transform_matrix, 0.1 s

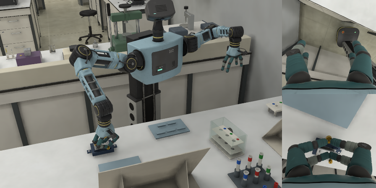R 305 -532 73, -6 -1 -100, 1 -100 0, 4, tips 19 -10 109, 19 10 109, -19 6 108, -19 -6 107. L 279 402 211, 0 0 -100, 0 -100 0, 112, tips 19 66 131, 19 -66 131, -19 -66 131, -19 66 131. Base. Camera 1361 -1053 988, -72 50 -48, 59 81 -4
right matrix: 0.998 0.015 -0.063 0.305 0.014 -1.000 -0.006 -0.532 -0.064 0.005 -0.998 0.073; gripper: 0.004; thumb: 0.019 -0.010 0.109; index: 0.019 0.010 0.109; middle: -0.019 0.006 0.108; ring: -0.019 -0.006 0.107
left matrix: 1.000 0.000 -0.003 0.279 0.000 -1.000 0.001 0.402 -0.003 -0.001 -1.000 0.211; gripper: 0.112; thumb: 0.019 0.066 0.131; index: 0.019 -0.066 0.131; middle: -0.019 -0.066 0.131; ring: -0.019 0.066 0.131
base: 0.000 0.000 0.000

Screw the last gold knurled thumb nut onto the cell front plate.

right matrix: 0.865 0.497 -0.063 0.283 0.496 -0.868 -0.036 -0.530 -0.073 0.000 -0.997 0.075; gripper: 0.000; thumb: 0.019 -0.005 0.105; index: 0.019 0.002 0.103; middle: -0.019 0.001 0.104; ring: -0.019 -0.001 0.104
left matrix: 1.000 0.000 -0.002 0.279 0.000 -1.000 0.001 0.402 -0.002 -0.001 -1.000 0.211
